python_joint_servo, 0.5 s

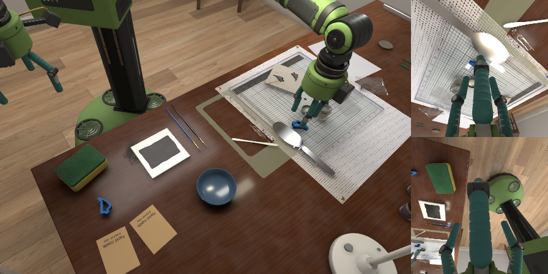R joints 105 -7 -79 60 -82 105 -110, 476 91 164, 0 0 -100, 0 -100 0, 102. L joints -37 107 16 43 116 -85 -21, 348 698 57, 0 0 -100, 33 -94 0, 50. Torso joints 540. Camera 829 479 559, -59 -4 -81, -13 99 5
right.servo_j([1.825, -0.120, -1.371, 1.050, -1.431, 1.838, -1.926])
right.gripper.move(0.102)
left.servo_j([-0.650, 1.873, 0.274, 0.753, 2.028, -1.484, -0.366])
left.gripper.move(0.050)
torso.move(0.540)

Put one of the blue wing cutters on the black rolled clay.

right.servo_j([1.825, -0.121, -1.371, 1.049, -1.431, 1.838, -1.926])
left.servo_j([-0.664, 1.865, 0.275, 0.761, 2.029, -1.464, -0.356])
left.gripper.move(0.045)
